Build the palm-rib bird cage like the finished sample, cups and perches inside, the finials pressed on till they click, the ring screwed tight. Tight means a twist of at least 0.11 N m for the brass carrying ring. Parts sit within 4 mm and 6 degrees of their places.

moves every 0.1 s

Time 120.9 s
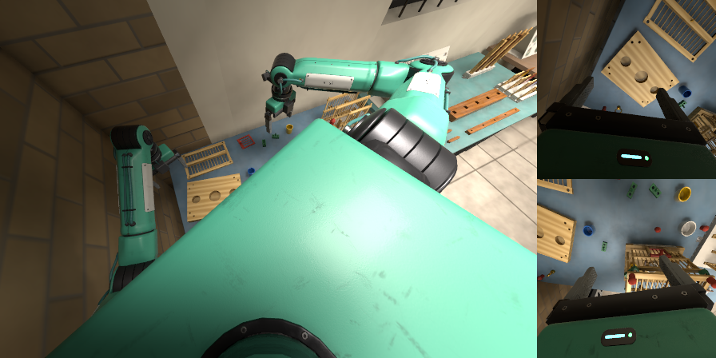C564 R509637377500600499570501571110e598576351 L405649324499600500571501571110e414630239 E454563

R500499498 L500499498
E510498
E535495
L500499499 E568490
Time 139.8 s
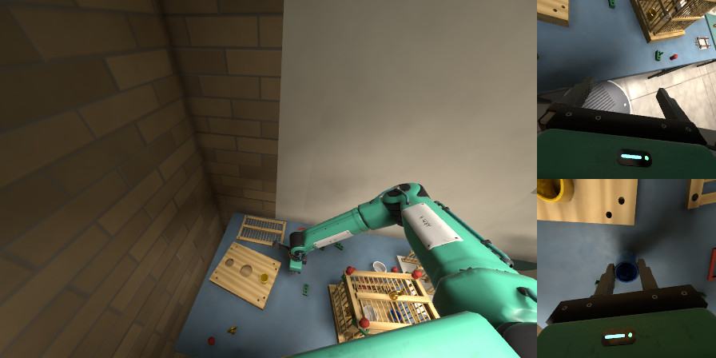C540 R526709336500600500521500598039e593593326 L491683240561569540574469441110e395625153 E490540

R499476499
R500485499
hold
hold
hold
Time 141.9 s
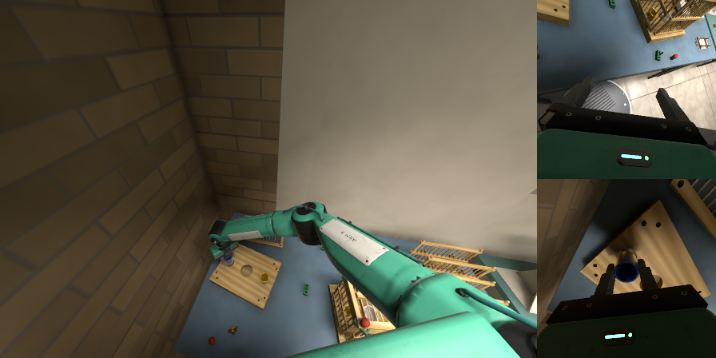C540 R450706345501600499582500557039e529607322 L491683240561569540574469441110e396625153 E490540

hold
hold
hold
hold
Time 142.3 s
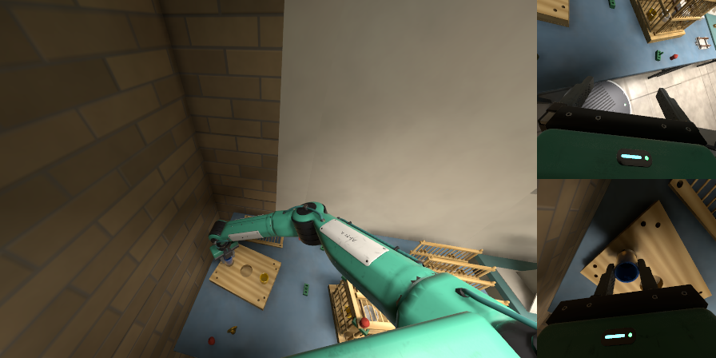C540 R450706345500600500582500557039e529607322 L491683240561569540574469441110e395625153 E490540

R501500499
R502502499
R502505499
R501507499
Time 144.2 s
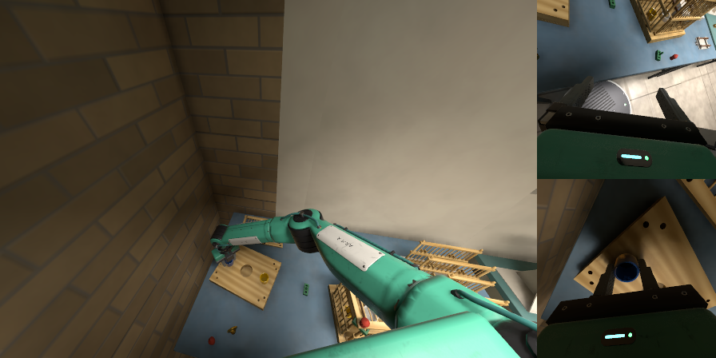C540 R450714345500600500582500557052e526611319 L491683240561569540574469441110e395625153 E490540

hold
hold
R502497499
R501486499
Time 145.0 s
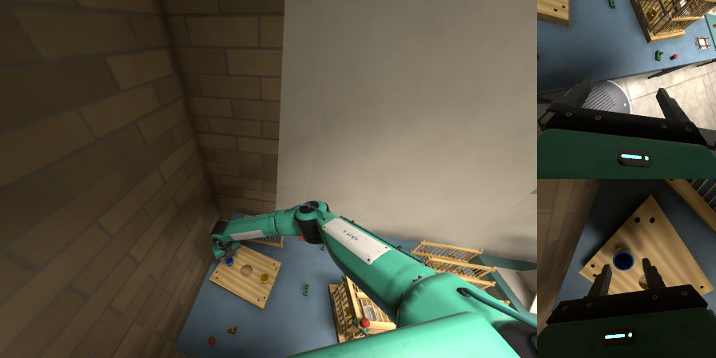C540 R453704345501600500587499549054e532606324 L491683240561569540574469441110e395625153 E490540

R550486501498528498500
R561489502498530498500
R565492502498530498500
R566495502499530498500
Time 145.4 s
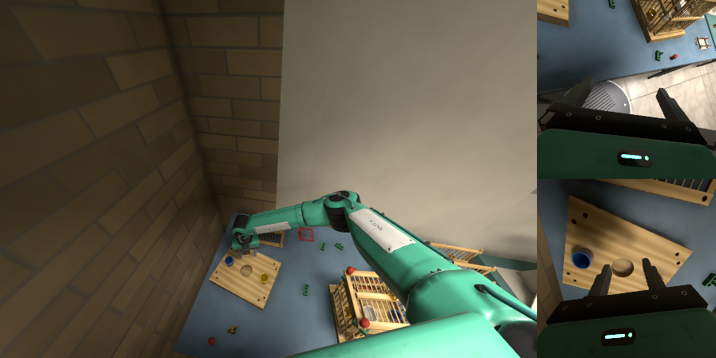C540 R477700346503600496600497507054e556602329 L491683240561569540574469441110e395625153 E490540

R564497502499529498530
R564497501499529497500
R565497501500529497500
R565497501500530497500
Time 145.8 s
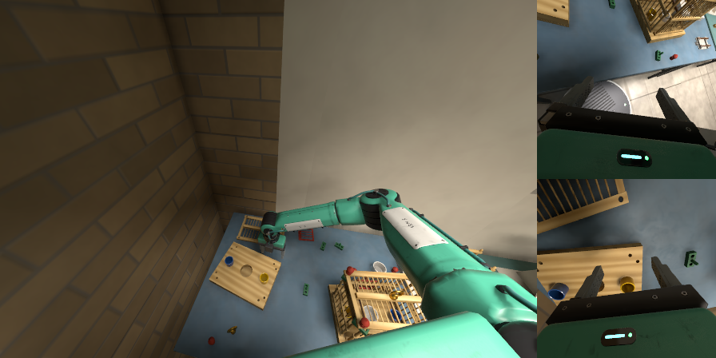C540 R505698346505600494593493463084e581599327 L491683240561569540574469441110e395625153 E490540

R565498501500531496500e548491488
R564499500500531496500
R564499500500532496500
R564500499500533496500
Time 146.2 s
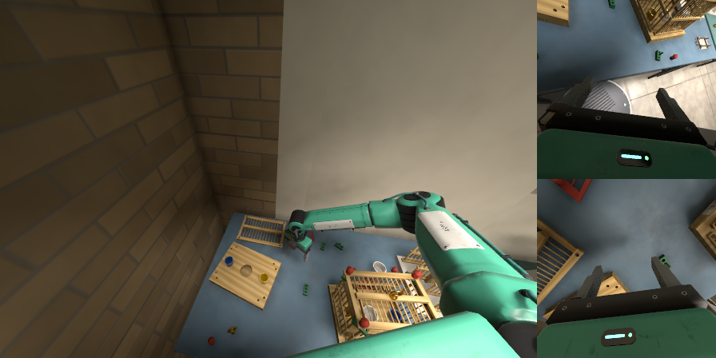C540 R533698347507599491565489424084e603595320 L491683240561569540574469441110e395625153 E490540

R565500497501533495500
R565501496501532495500
R564502496501532495500
R564503494501532494500e531490477
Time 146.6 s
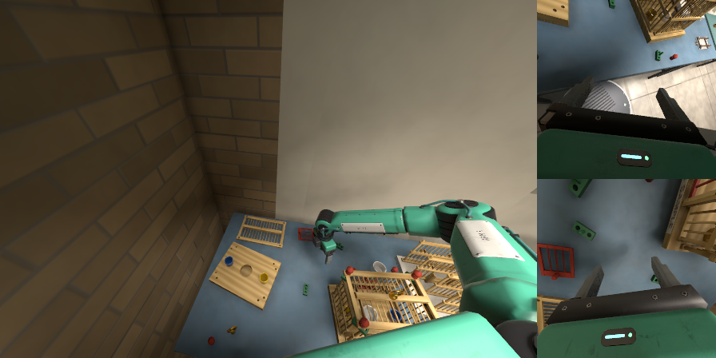C540 R562699346509599488519487403084e620592309 L491683240561569540574469441110e394625153 E490540

R564503493502531494500e529489477
R563503493502530494500e527490476
R563505492502530494500
R563505492502530494500
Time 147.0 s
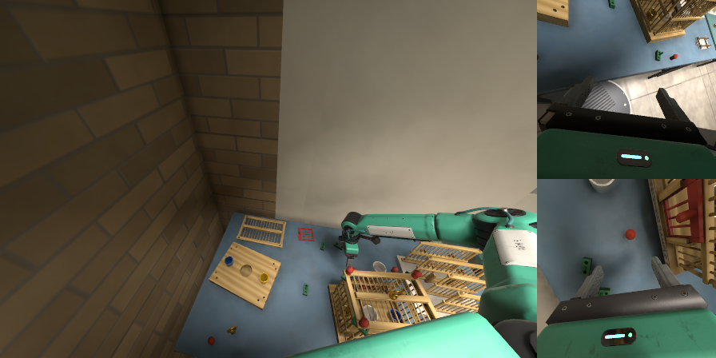C540 R590701343512598486471489405084e632588298 L491683240561569540574469441110e394625153 E490540

R562506490502530494500
R561506490503529494500
R557506491503526494500
R534503493501516496500
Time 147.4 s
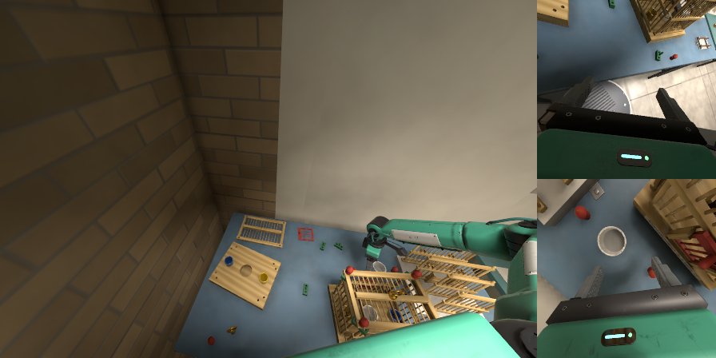C540 R616704339514598483433496426084e639586289 L491683240561569540574469441110e394625153 E490540

R511500497
R499498500500500499500
hold
R500499499
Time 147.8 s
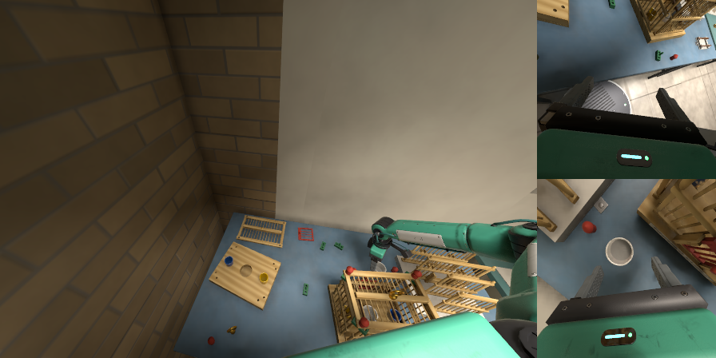C540 R619704338514597482429498430084e640585288 L491683240561569540574469441110e394625153 E490540

R511503496501505498500
R521505495501510497500
R516503496500507498500
hold
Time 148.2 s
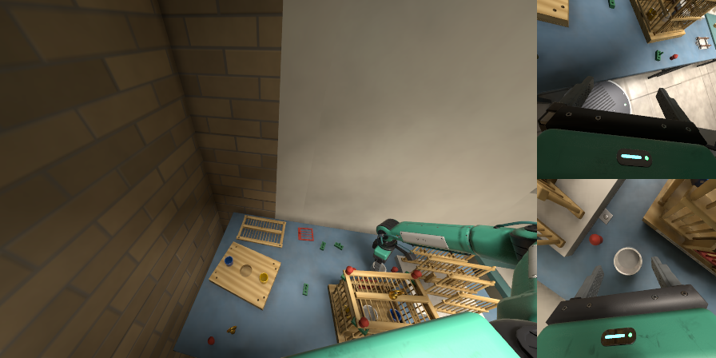C540 R625706337515597481423500436084e640586287 L491683240561569540574469441110e394625153 E490540

hold
hold
hold
hold
R499499499
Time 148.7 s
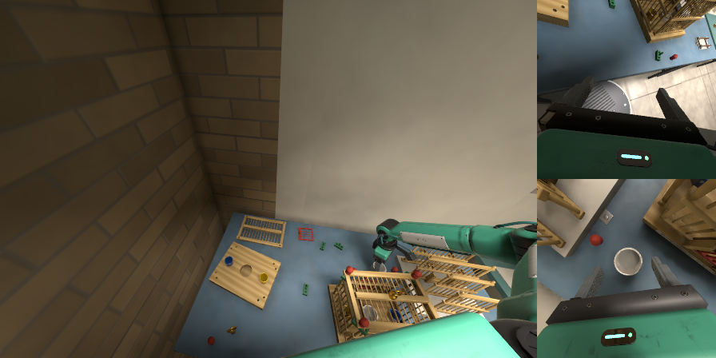C540 R625706337516597481423500436084e640586287 L491683240561569540574469441110e394625153 E490540

hold
hold
R497509498
R497518498e491508510
R499521498e491510508
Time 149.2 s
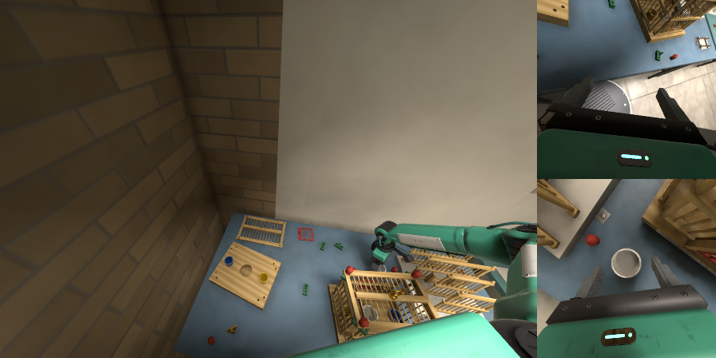C540 R624711337515597481423500436084e638588289 L491683240561569540574469441110e394625153 E490540

R501518497
R501511496
hold
hold
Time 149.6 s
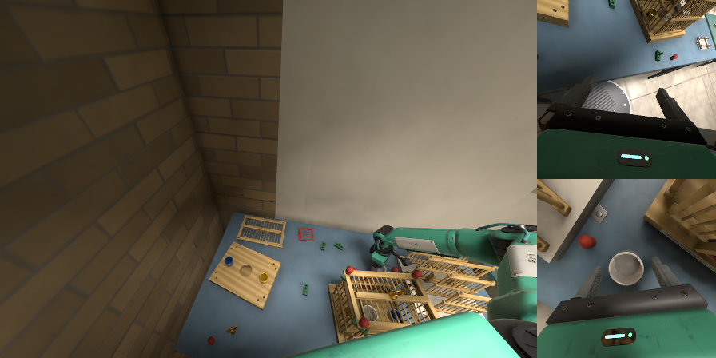C540 R625716336515597481423500436084e636591290 L491683240561569540574469441110e394625153 E490540

R499499499501500500460
R499499499501500500460
R499499499500500500460
R499498499500500500460
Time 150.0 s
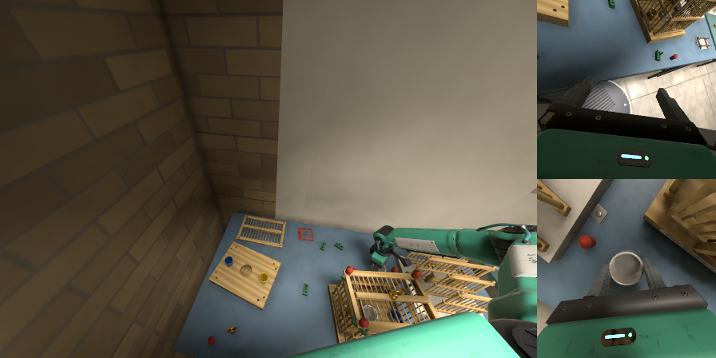C540 R625716336515597481423500436055e636591290 L491683240561569540574469441110e394625153 E490540

R499497499500500500490
R500487499500500500490
R499477499500500500490
R499473499
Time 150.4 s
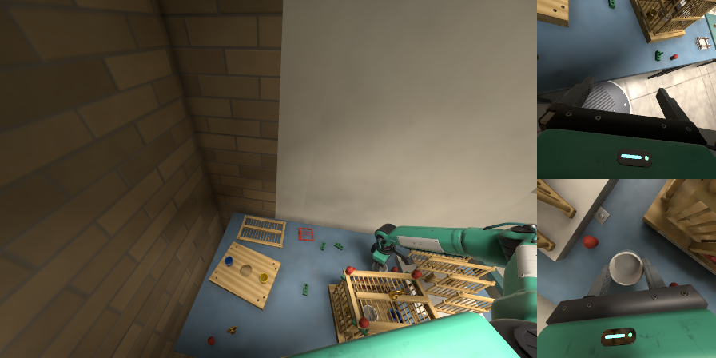C540 R625711336515597481423500436055e638588288 L491683240561569540574469441110e394625153 E490540

R499475499
R500485499
R500494500
hold
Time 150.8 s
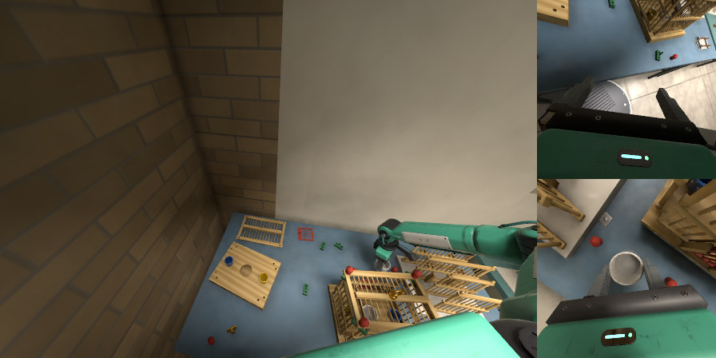C540 R625705336515597481423500436055e641584286 L491683240561569540574469441110e394625153 E490540

hold
R485494500500502501500
R468488501501505502500
R452485503501507501500
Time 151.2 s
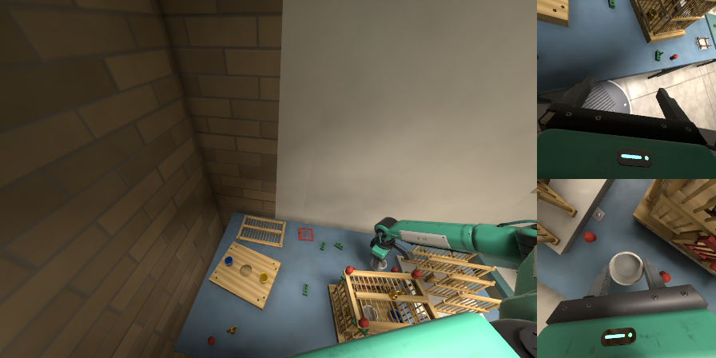C540 R618702337513597481421499439055e640584287 L490683240561569540574469441110e394625153 E490540

R441485504501508500500e489501517
R434486505501509500500
R435488503500509500500
R435490501500508500500
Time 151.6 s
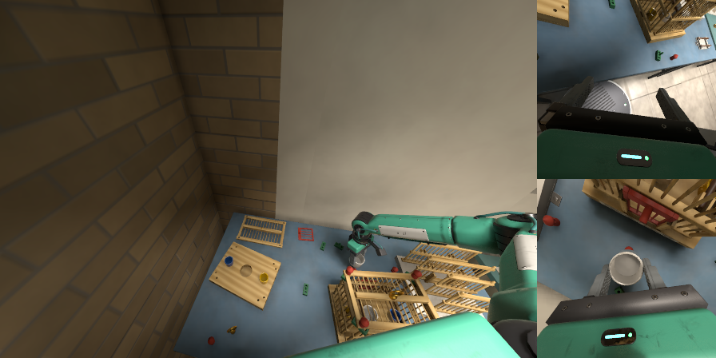C540 R592697339511597481413500450055e635586295 L491683240561569540574469441110e394625153 E490540

R435490501501508500500
R433492501501508500500
R433494500501508500500e469514526
R433496499501509501500e466514526
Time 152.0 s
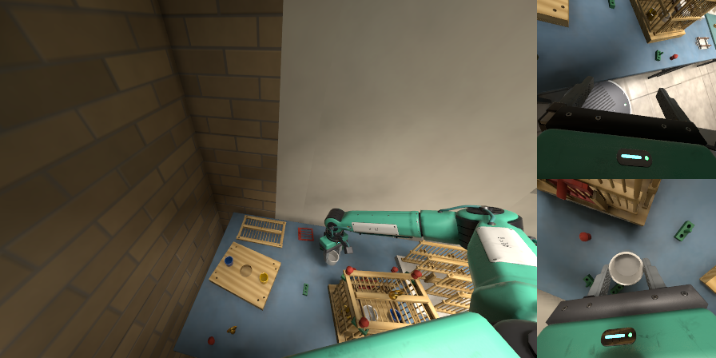C540 R563694340509598481408501461055e624592306 L491683240561569540574469441110e394625153 E490540

R433498498501509501500e464515524
R433500496500510501500e462517522
R434501495500511501500e460518520
R433501495500512501500e457518518
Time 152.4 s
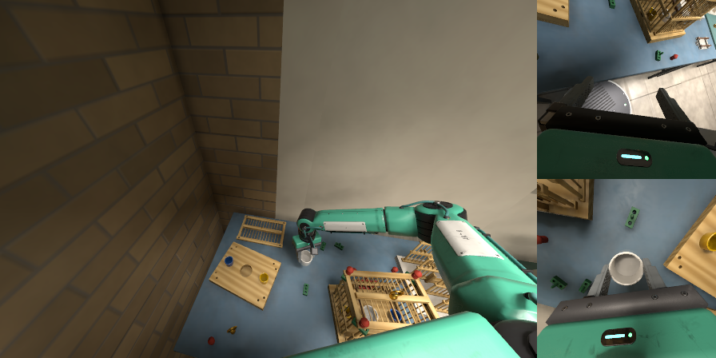C540 R534694339506598480403500475055e607599316 L491683240561569540574469441110e395625153 E490540

R433501495501513502500e456518515
R433502495501515502500e455518512
R434504494500517502500e453518509
R434505494499518501500
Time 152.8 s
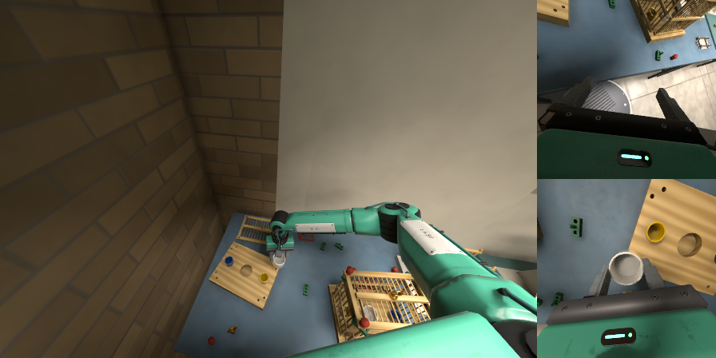C540 R505695337499598479400499498055e587607321 L491683240561569540574469441110e395625153 E490540

R434506494499520501500
R436511494499522501500
R441516494499522501500
R458520496499519500500
